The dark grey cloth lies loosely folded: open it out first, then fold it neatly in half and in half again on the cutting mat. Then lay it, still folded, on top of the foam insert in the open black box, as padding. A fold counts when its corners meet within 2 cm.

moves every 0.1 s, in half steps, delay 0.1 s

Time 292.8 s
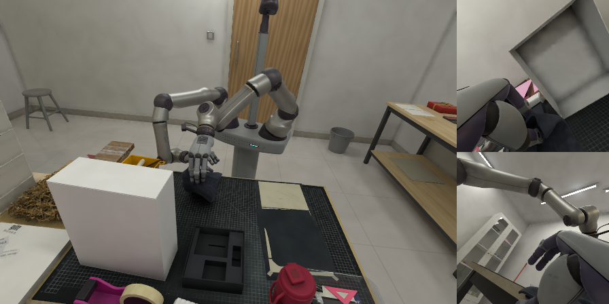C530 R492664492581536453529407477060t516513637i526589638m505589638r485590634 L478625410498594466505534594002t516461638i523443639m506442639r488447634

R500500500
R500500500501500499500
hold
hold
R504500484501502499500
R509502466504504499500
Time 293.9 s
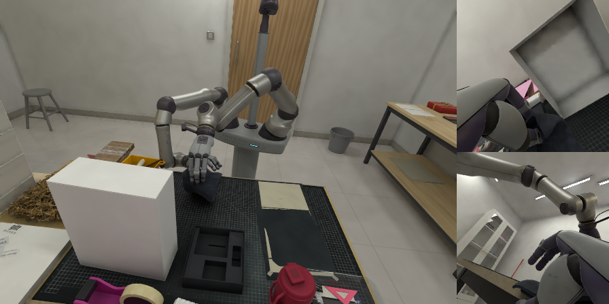C530 R495664481580536453525408471060t516513637i526589638m506589638r485590634 L478625411498594466505534594002t516461638i523443639m505442639r488447634

R503498486
hold
R501500499
hold
hold
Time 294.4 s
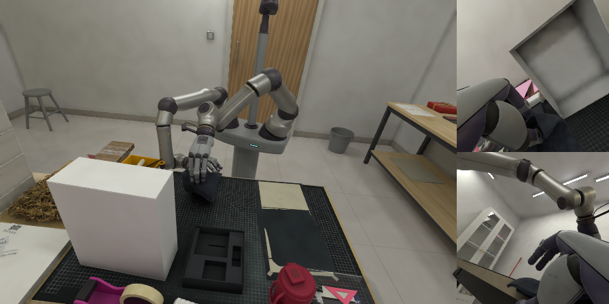C530 R496664478580536453523408469060t516513637i526589638m506589638r485590634 L478625411498594466505534594002t516461638i523443639m506442639r488447634

R500500500496498501500t500504500i500497500m500497500r500497500
R499500499494498503500t500506500i500495500m500495500r500495500
R497496500m500495500
R499494501t500505500i500495500m500495500r500495500
R499494501t500504500i500495500m500495500r500495500
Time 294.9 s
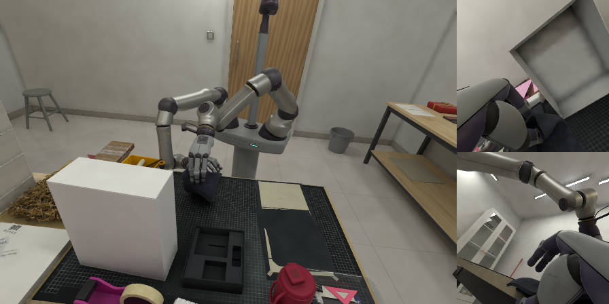C530 R495664478580536452525407472051t517518637i526585638m505585638r485586634 L478625411498594466505534594002t516461638i523443639m505442639r488447634

R499492501t500504500i500495500m500495500r500495500
R497492503t500504500i500495500m500495500r500495500
R499492501t500504500i500496500m500495500r500495500
R499494501t500505500i500496500m500495500r500495500
R499494501t500505500i500496500m500495500r500495500
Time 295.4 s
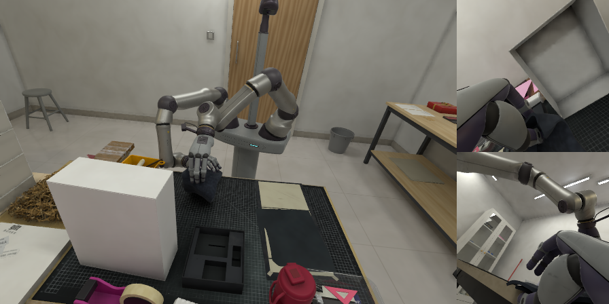C530 R495662478580536452525407471038t517524637i525578638m506577638r486579634 L478625411498594466505534594002t516461638i523443639m506442639r488447634

R497496503t500505500i500496500m500495500r500495500
R499498501t500505500i500496500m500495500r500495500
R499498501t500505500i500496500m500495500r500495500
Rt500505500i500496500m500495500r500495500
R497500500t499506500i500496500m500495500r500495500
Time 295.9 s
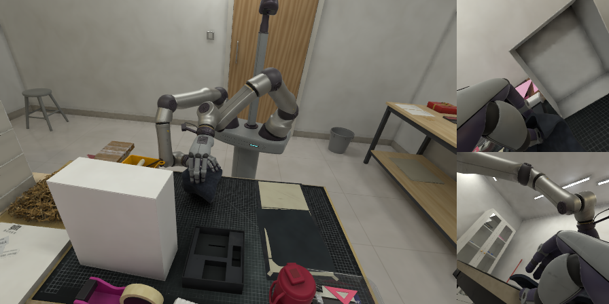C530 R495661478580536452525407471023t517531637i524572638m506569638r486571634 L478625411498594466505534594002t516461638i523443639m506442639r488447634

R497502500t499506500i500496500m500495500r500495500
Rt500506500i500496500m500495500r500495500
R500502500t500506500i500496500m500495500r500495500
Rt500506500i500495500m500495500r500495500
Rt500506499i500495500m500494499r500495500
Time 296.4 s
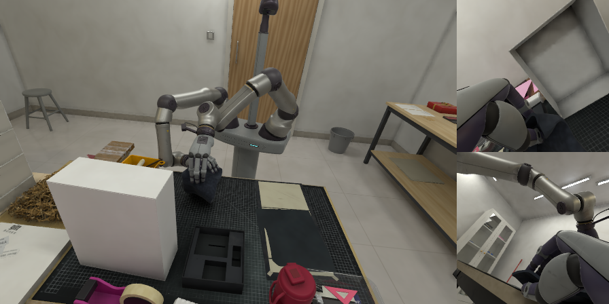C530 R494661479580536452525407471008t517539637i524565638m505562638r487563634 L478625411498594466505534594002t516461638i523443639m506442639r488447634

Rt500507499i500495500m500494499r500495500
Rt500506499i499494500m500493499r500495500
Rt500503499i499494500m500498499r500495500
Ri499492499r500496500
Ri499492498
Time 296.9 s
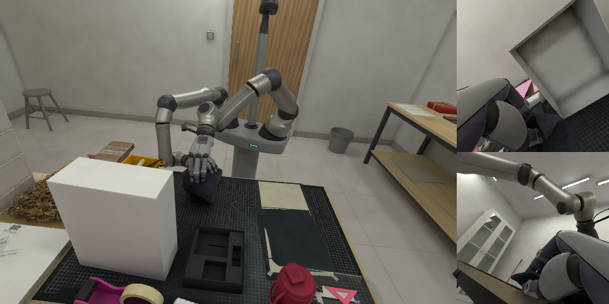C530 R494661479580536452525407472003t516540638i523560639m505559640r488555634 L478625411498594466505534594002t516461638i523443639m506442639r488447634

Rt501512497i500494498m500494498
Rt502519494i499492496m500493497
R501498501t502523492i499490495m500492496
R501494504500498500500m500492496
R501488507
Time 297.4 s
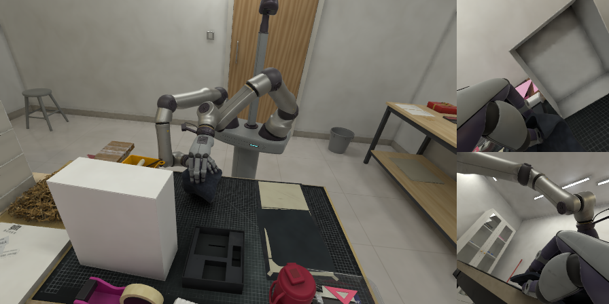C530 R494661479580536452525407472002t516541638i523559639m506559639r488553634 L478625411498594466505534594002t516461638i523443639m506442639r488447634

R500484508t502521493
R499484507
R500490503
R501498501
hold
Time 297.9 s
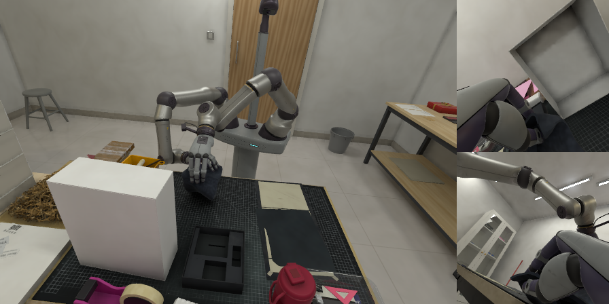C530 R495657480580536453525407472001t516542638i523559639m506559639r488553634 L478625411498594466505534594002t516461638i523443639m505442639r488447634

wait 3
Rt507510497i500501500m500497498
hold
hold
Rt507509496
Rm500496498
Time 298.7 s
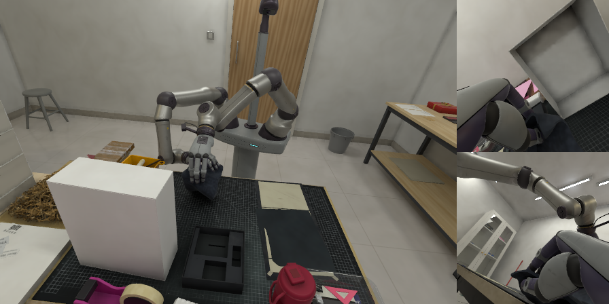C530 R495657480581536453525407472001t520544637i523563639m506559639r488553634 L478625411498594466505534594002t516461638i523443639m506442639r488447634

hold
Rt503508497m500497498
Rm500497498
hold
Rm500497498
hold
Rm500497498
Rm500497498
Rt504503499m500499499
hold
Rm500499498
Rt504504499
Rm500498498
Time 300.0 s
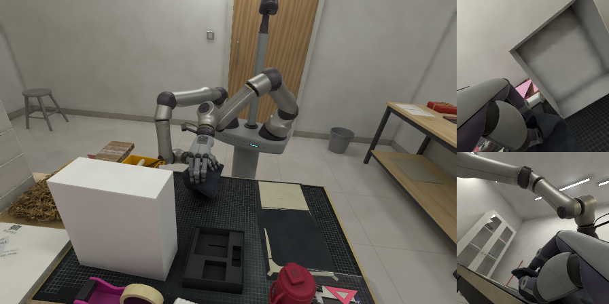C530 R495657480581536453525407472000t526544636i524564640m505556635r488553634 L478625411498594466505534594002t516461638i523443639m506442639r488447634

hold
Rt503504499
hold
hold
Rt503503498
hold
hold
hold
hold
Rt501504499
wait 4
Rt501503499
hold
hold
Ri500503500m500503500r500503500
hold
Rt501503499i501507501m500505501r500503500
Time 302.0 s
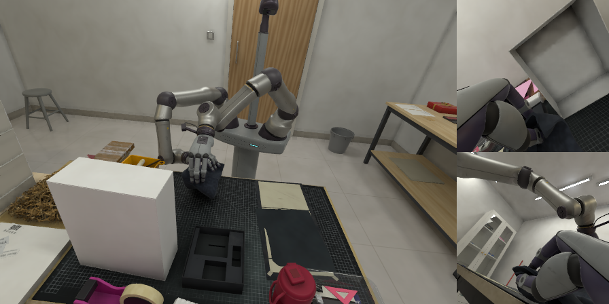C530 R495657480581536453525407472000t532545636i524566640m506556634r488554634 L478625411498594466505534594002t516461638i523443639m506442639r488447634

Ri501507501m500507503r499507503
Ri501507501m500507503r499507503
Rt501501500i501507501m500507503r499507503
Ri501507501m500507503r500506501
Ri501508501m500507503r500505501
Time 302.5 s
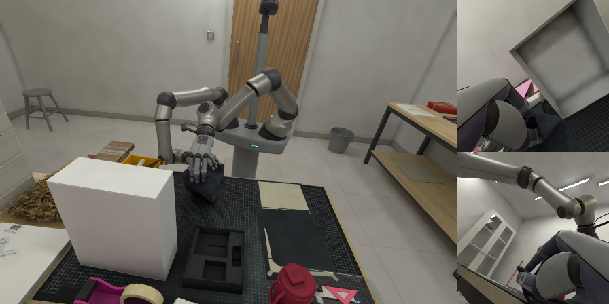C530 R495657480581536453525407472007t533548635i525576641m506566638r487563637 L478625411498594466505534594002t516461638i523443639m505442639r488447634

Rt501500500i501508501m500506502r500505501
Ri501508501m500505501r500505501
Ri501508500m500505500r500505501
Rt501500500i501507500m500505500r500505500
Ri500503500m500505501r500505500
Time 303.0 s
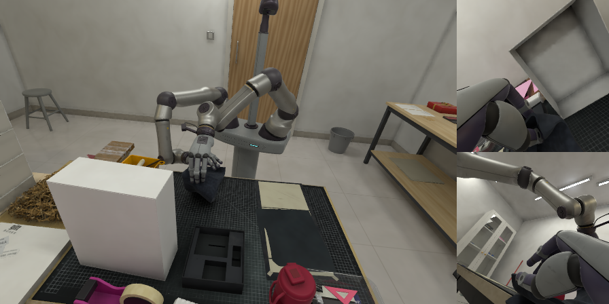C530 R495657480581536453525407472018t534548635i526589642m506575641r487571638 L478625411498594466505534594002t516461638i523443639m505442639r488447634

Ri500503500m500506501r500505500
Rt501500500i500503500m500505501r499506501
Rm500505500r499506501
Ri500503500m500505500r499506500
Ri500503500m500505500r500505500
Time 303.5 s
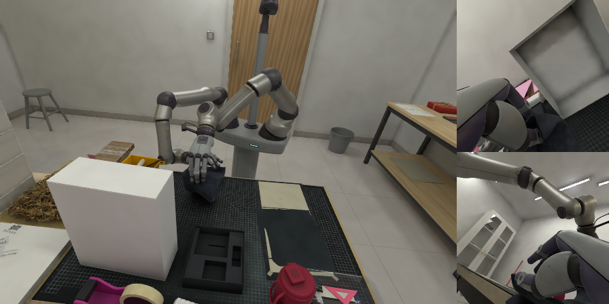C530 R495657480581536453525407472025t535547635i526594642m505583642r486580639 L478625411498594466505534594002t516461638i523443639m506442639r488447634

R501500507t501500500i500503500m500505500r500505500
R501500516i500503500m500505500r500505500
R500502523i500503500m500505500r500505500
R501504530i500503500m500505500r500505500
R500508534i500503499m500505499r500505499
